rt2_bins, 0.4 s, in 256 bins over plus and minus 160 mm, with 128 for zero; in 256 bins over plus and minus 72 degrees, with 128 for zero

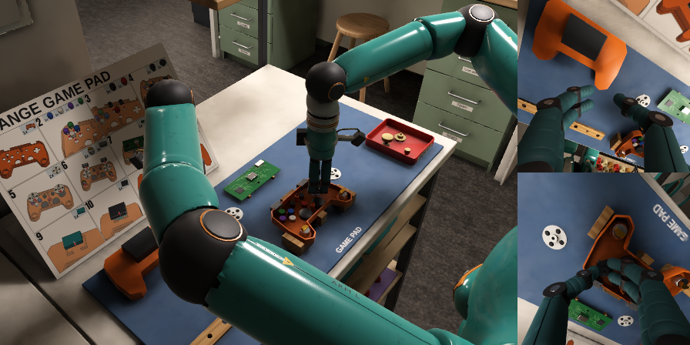R 513 -113 57, 0 0 -100, -62 78 0, 10, tips 0 -13 145, 12 13 147, -12 14 147. L 620 146 102, 0 0 -100, 42 -91 0, 27, tips 0 23 146, 12 -21 147, -12 -22 147. Base. Camera 147 525 720, 47 -58 -66, -78 -63 0

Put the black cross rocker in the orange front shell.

0 128 127 121 127 127 128 255 128 128 128 128 128 128 128 128 128 128 128 128 128 128 128 200 128 128 128 128 128 128 128 128 128 128 128 128
